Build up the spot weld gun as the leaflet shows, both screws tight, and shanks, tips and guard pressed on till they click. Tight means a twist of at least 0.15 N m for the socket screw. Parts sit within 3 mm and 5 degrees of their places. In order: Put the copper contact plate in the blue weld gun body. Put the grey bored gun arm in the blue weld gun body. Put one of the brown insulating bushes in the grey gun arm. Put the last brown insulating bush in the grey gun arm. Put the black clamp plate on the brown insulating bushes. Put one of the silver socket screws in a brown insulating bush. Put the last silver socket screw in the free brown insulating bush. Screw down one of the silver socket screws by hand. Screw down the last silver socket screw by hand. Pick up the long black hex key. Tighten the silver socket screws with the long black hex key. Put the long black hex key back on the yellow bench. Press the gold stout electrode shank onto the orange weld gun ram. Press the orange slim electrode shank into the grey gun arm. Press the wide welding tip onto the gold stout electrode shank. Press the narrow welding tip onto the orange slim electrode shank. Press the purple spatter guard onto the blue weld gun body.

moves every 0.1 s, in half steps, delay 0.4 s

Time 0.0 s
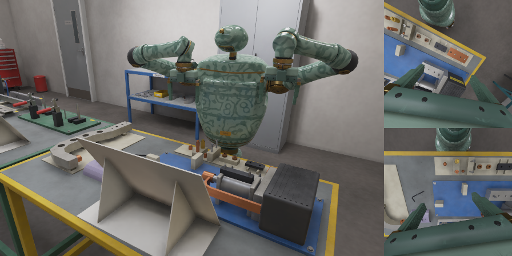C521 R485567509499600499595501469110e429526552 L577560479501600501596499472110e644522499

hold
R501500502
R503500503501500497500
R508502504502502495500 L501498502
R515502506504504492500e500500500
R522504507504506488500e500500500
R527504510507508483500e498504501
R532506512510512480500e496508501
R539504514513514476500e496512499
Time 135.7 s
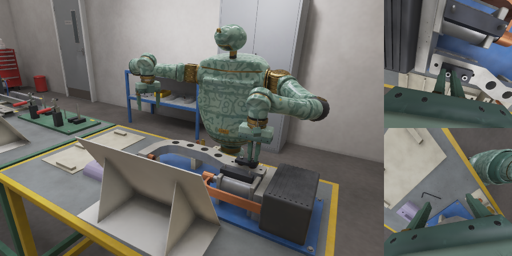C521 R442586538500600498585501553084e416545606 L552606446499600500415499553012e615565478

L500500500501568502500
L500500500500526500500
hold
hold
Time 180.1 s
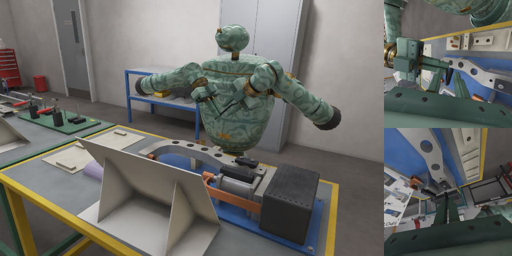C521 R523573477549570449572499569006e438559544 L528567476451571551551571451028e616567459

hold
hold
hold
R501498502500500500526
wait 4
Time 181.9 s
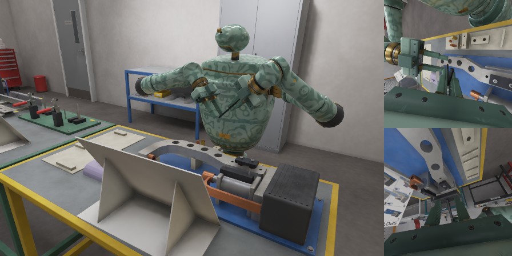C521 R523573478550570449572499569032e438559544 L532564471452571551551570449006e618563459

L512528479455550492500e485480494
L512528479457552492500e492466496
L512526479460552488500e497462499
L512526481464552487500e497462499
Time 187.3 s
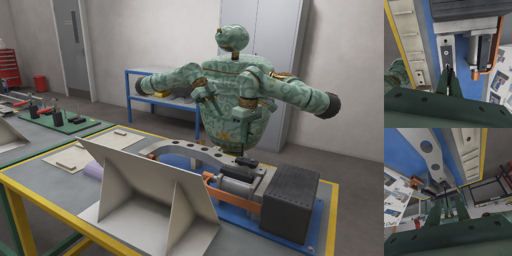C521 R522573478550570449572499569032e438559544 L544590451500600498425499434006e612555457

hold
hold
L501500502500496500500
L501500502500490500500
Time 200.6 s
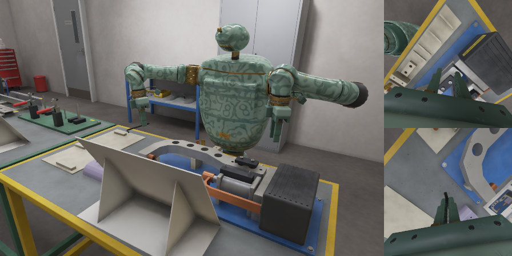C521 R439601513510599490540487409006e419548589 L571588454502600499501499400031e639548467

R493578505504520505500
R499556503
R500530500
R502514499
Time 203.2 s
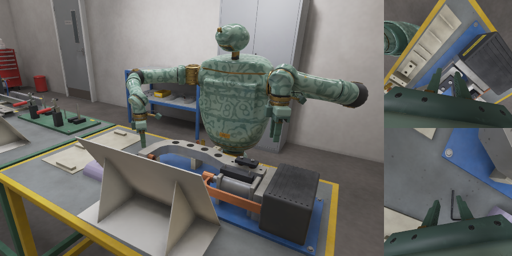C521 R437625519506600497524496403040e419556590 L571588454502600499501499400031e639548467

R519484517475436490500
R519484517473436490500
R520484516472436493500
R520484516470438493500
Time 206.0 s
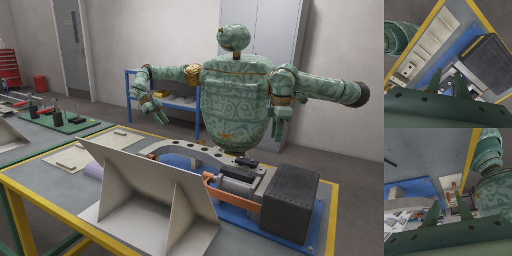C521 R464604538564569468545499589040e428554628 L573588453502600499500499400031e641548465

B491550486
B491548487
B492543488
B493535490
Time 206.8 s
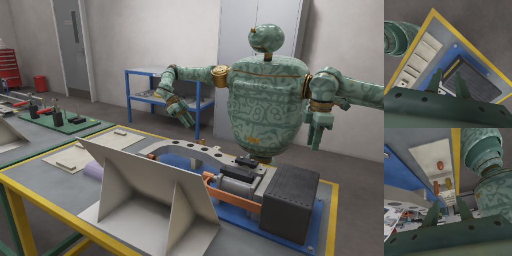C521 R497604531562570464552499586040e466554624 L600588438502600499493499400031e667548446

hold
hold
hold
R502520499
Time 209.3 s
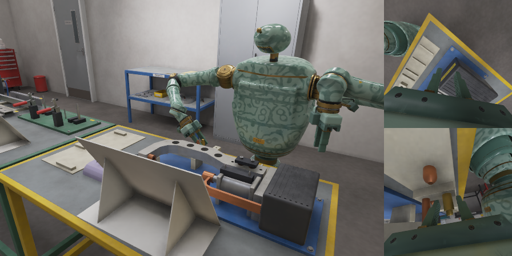C521 R512627524561570463552499585040e470565612 L603588436502600499491499400031e673548442

R500500500500500500460
hold
hold
hold
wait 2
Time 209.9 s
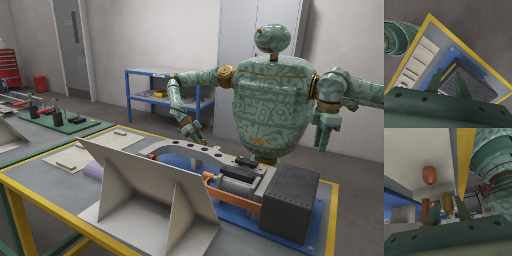C521 R512628524561570463552499585022e470565612 L603588436502600499491499400031e673548442

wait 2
R501486502
R501470502
R501446502
R501424502
R501406496503504497500
R502400482510512492500
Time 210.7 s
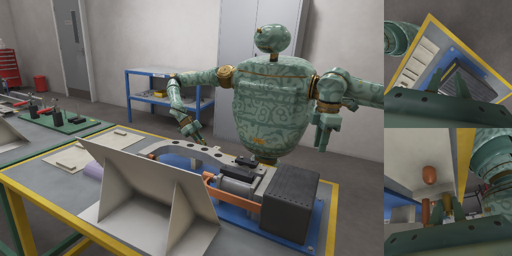C521 R512627524561570463553499585022e470564613 L603588436502600499491499400031e673548442

R498410465523524486500
R494428447535536477500
R491448437540544474500e478500436
R491460437541546473500e482496434
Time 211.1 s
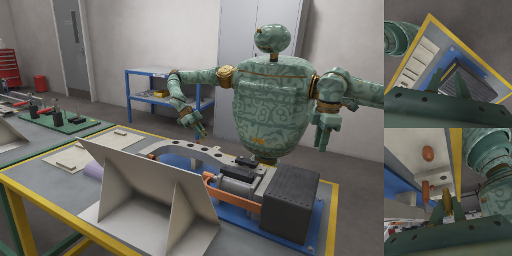C521 R512612524561570463554499584022e471560615 L603588436502600499491499400031e673548442

R490466440540546475500
R490470442540546475500
R490476442540546474500
R489478438540548474500
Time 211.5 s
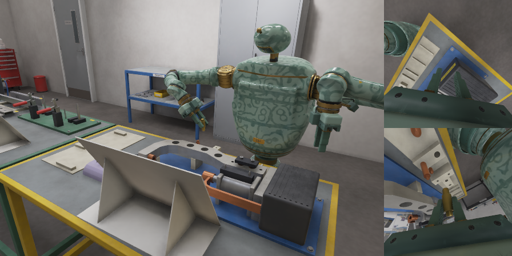C521 R510597514562570464570473566022e467559606 L603588436502600499491499400031e672548442

R490482440540548474500
R490484442540546474500
R490488440540546474500
R491490437538548476500
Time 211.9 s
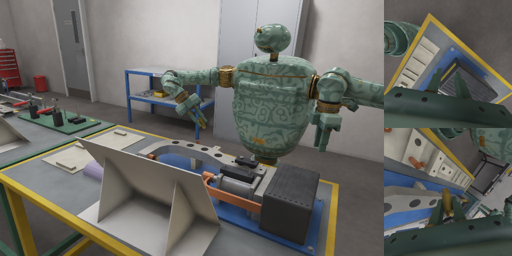C521 R508592501563569464578444528022e465558593 L603588436502600499491499400031e673548442

R493496437538548476500e504482450
R491502437538548474500e506482449
R491506437538550474500
R491510437538550476500
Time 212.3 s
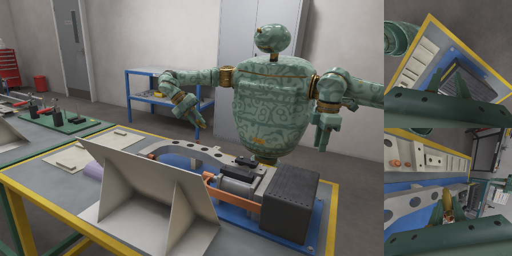C521 R505589489564567463567428484022e464556582 L603588436502600499491499400031e673548442

R491512437538548476500
R489514438538548474500e514504449
R487516439536550477500e515516450
R487520439536550477500e516520450
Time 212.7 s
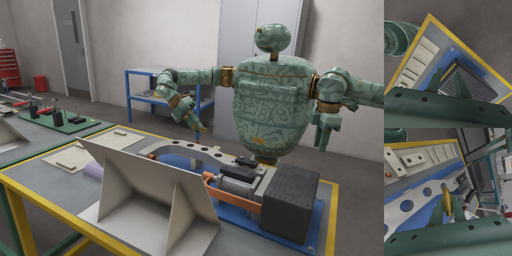C521 R503590476563567460540428443022e465553570 L603588436502600499491499400031e673547442

R487524439536550477500e520522449
R488532441536550477500e524518447
R490552442537548479500e530528445
R494570445533544480500
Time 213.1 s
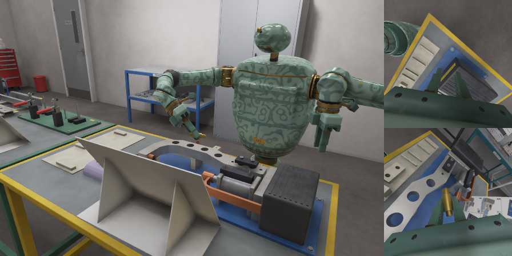C521 R501593463560567457503444417022e468553559 L603588436502600499491499400031e673547442

R498586458523532486500
R503582478513518494500
R504564492
R504544499500502500500
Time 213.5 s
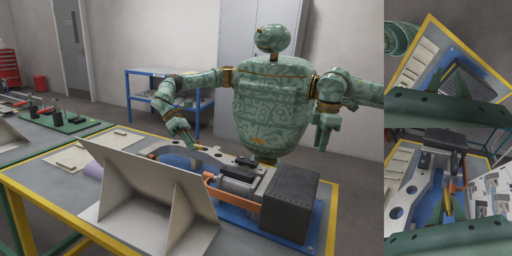C521 R499600451556569455465471411022e473558547 L603588436502600499491499400031e672548442

R503524501
R503510501
hold
R501500502
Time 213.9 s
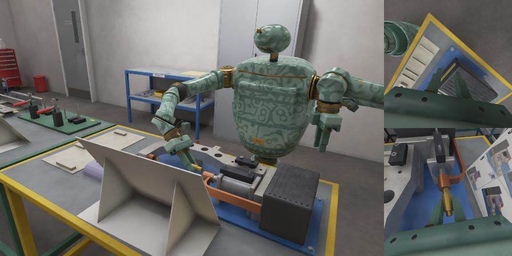C521 R499617445554571455449485415022e479566540 L603588436502600499491499400031e672548442

hold
hold
hold
R504498499
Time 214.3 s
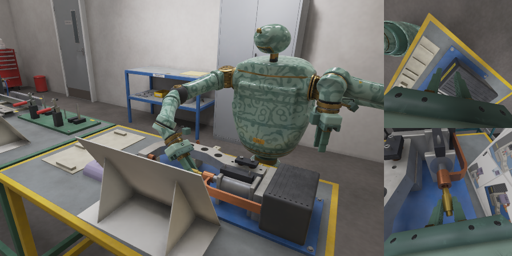C521 R499620445554571455449485415022e479568540 L603588436502600499491499400031e673548442

R505498496
R507498495
R509498497
R511498496
R515498495
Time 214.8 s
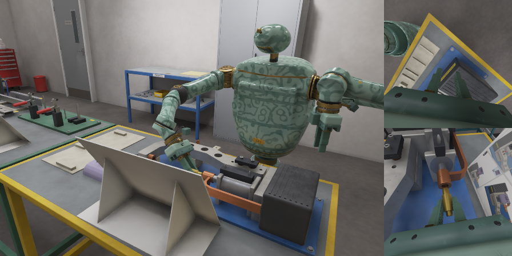C521 R500620445554571455449485415022e479568540 L603588436502600499491499400031e673548442

R516498492
R520500491
R514500493
R509500497
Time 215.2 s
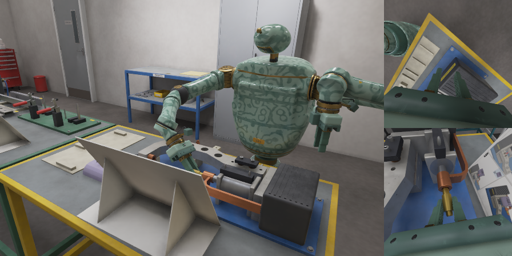C521 R501621443554571455449485415022e480568539 L603588436502600499491499400031e673548442

R509500497
R511500494
hold
hold
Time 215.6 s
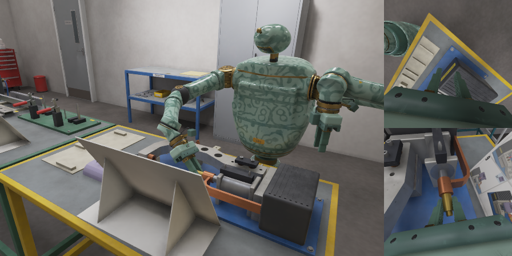C521 R504620442554571455449485415022e481568537 L603588436502600499491499400031e672548442

hold
R506500498
R502500499
R498500501
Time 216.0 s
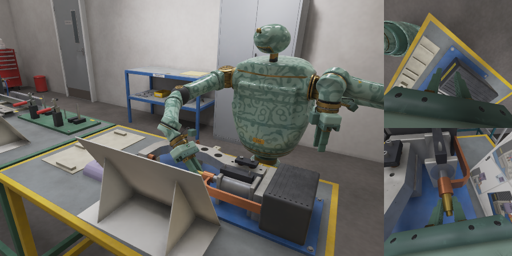C521 R505620442554571455449485415022e482568537 L603588436502600499491499400031e672548442

R496500501
hold
hold
hold
R500502500501500502517
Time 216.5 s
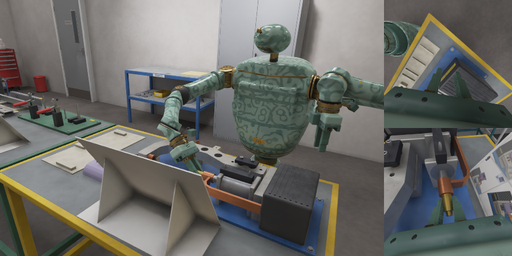C521 R505620442554571455449485415022e481568537 L603588436502600499491499400031e673548442

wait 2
R501498502
R496490506
R488480513500498500500
R479464524495492504500
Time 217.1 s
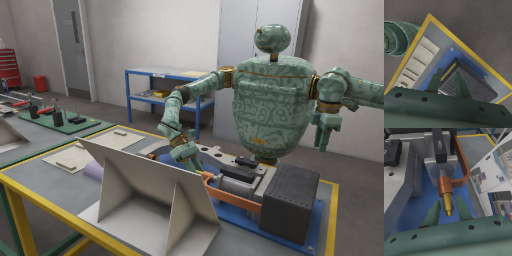C521 R504621441554571455449485415038e481568537 L603588436502600499491499400031e673548442

R475450536488484508500
R480442545479470518500
R488446551471458525500e468476549
R494458557466450529500
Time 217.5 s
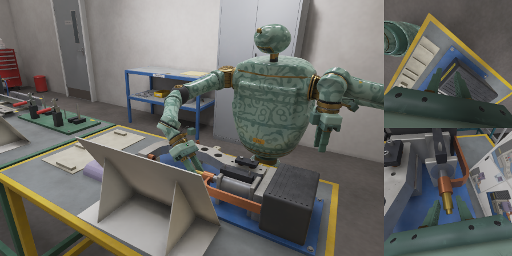C521 R503619443554571455450484415039e480567538 L603588436502600499491499400031e672548442

R499474564464448530500
R500486566463450528500
R500494566465450527500
R501498563465448527500
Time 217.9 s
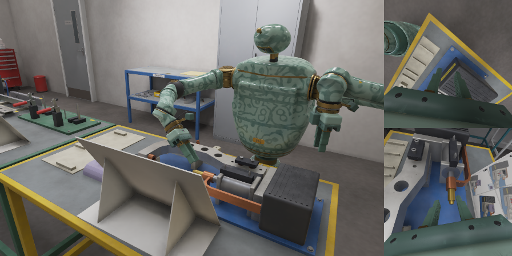C521 R499608451554571455470467411039e474562547 L603588436502600499491499400031e673548442

R503498563463448528500
R502498561463448528500
R501500557463450528500
R501502557463450528500
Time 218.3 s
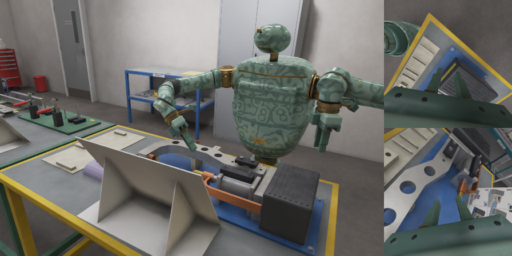C521 R498604463555571456511442419039e468563560 L603588436502600499491499400031e673548442

R501502557465450527500
R501500559464448525500
R501500557462448526500
R499500559462450526500
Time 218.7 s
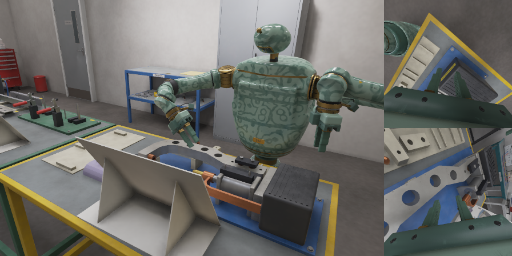C521 R498604475556571457550430449039e466567571 L603588436502600499491499400031e673548442

R500498561462450526500
R501500563462450526500
R499502564464450525500
R499506564464450523500e505490557
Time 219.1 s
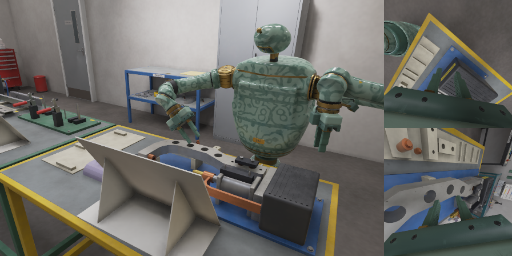C521 R498603486557571458575434491039e466569582 L603588436502600499491499400031e673548442

R500512561462450524500e507488557
R500524561462450524500
R501534559462450524500
R502548548465452521500
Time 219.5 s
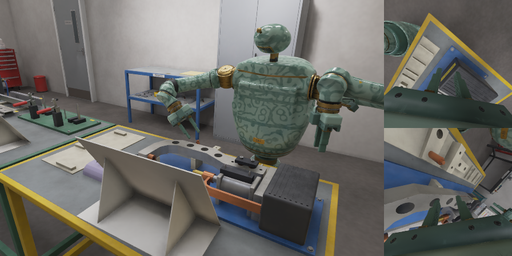C521 R498603499558571460581454535039e466569594 L603588436502600499491499400031e673548442

R501554534470460519500
R500550519481476511500
R499538511
R499522504
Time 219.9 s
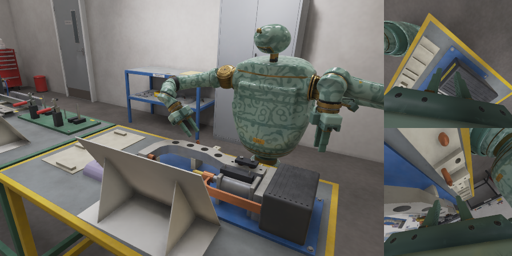C521 R499607512560570461567483572039e469567606 L603588436502600499491499400031e673548442

R501508502501500502500
R500502500
hold
hold
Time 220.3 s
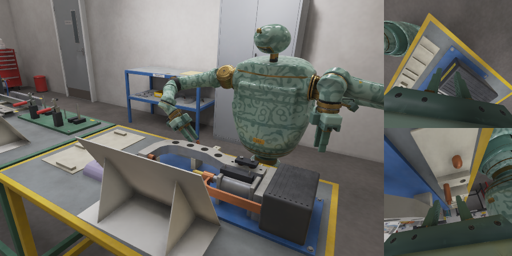C521 R499617517561569462553500585039e470569610 L603588436502600499491499400031e673548442

hold
R516516492
R530530483
R532532483
R523524488
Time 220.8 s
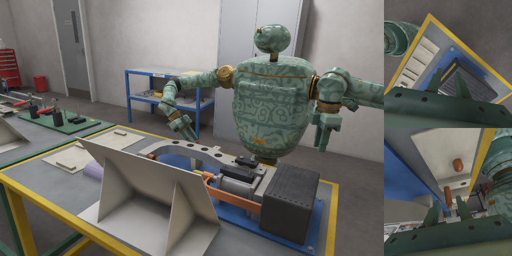C521 R499618517561570463553500585039e470569610 L603588436502600499491499400031e673548442

R513514494
R506506498
hold
R502500499
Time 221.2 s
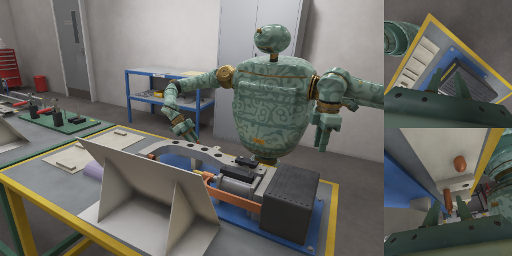C521 R504623514561570463552500585039e470573607 L603588436502600499491499400031e673548442

hold
hold
hold
R500498500500500500462
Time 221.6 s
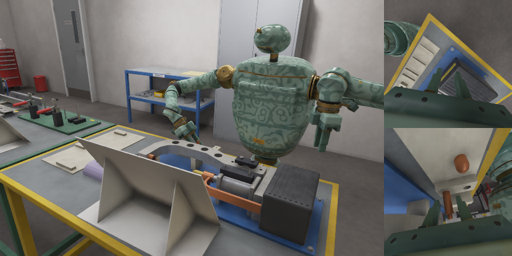C521 R506625513561570463553500585039e470575606 L603588436502600499491499400031e672548442

hold
hold
hold
hold
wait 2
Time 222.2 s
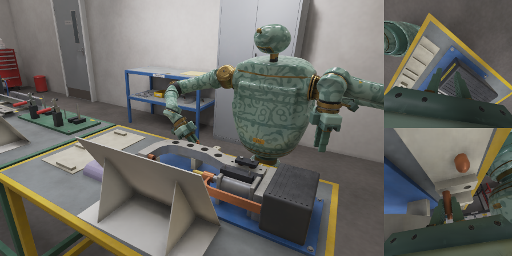C521 R505625513561570463553500585017e470575606 L603588436502600499491499400031e673548442

hold
R503486501
R503468501
R502444499
R499424498
R494410487505500509500
R484406472509502520500
R470424449519502536500
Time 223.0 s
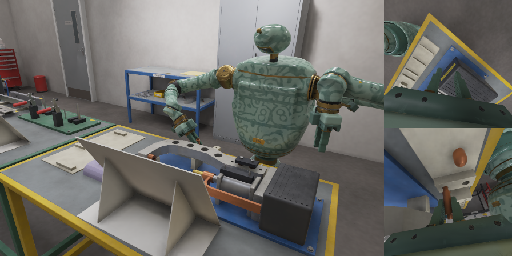C521 R506621513561570463553500585017e470574606 L603588436502600499491499400031e673548442

R457450430525504548500e478474376
R448466418527506559500
R446474417526506563500
R447484419529506564500
